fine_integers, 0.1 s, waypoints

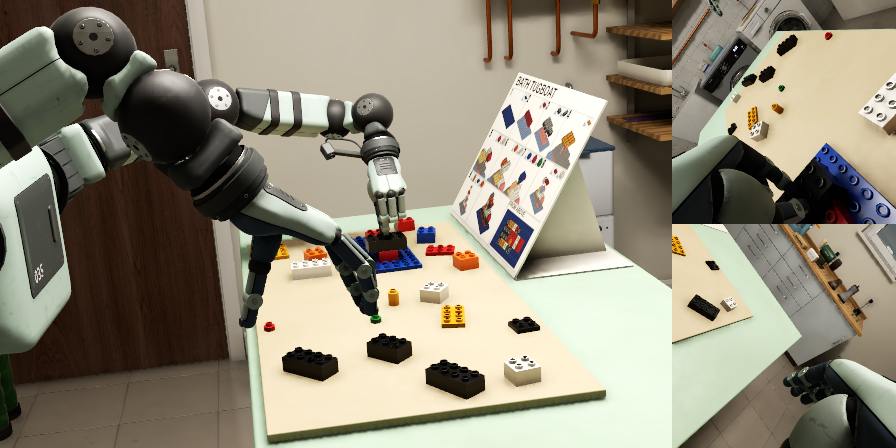R 464 -371 214, 0 0 -100, 98 21 0, 81, tips 13 -10 103, 18 89 104, 3 89 105, -11 90 102. L 573 350 69, 0 0 -100, -14 99 0, 0, tips 13 -31 104, 14 -47 105, 5 -37 59, -8 -34 55. Base. Camera 496 -1109 490, 0 96 -27, 100 -2 -8
46367,-37058,21419,-19749,-24405,5,8060,1255,-1028,10332,1775,8899,10427,331,8948,10526,-1054,8990,10218,57284,34987,6888,-2128,31300,-11,0,1294,-3071,10388,1374,-4698,10482,538,-3683,5920,-846,-3374,5518,0,0,0

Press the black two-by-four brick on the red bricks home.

46307,-37055,21343,-19822,-24351,-56,8060,1252,-1025,10333,1776,8897,10428,329,8946,10527,-1056,8988,10219,57268,34897,6882,-2258,31356,-136,160,1294,-2871,10488,1274,-5098,10582,538,-3683,6120,-845,-3378,5537,1,24,4
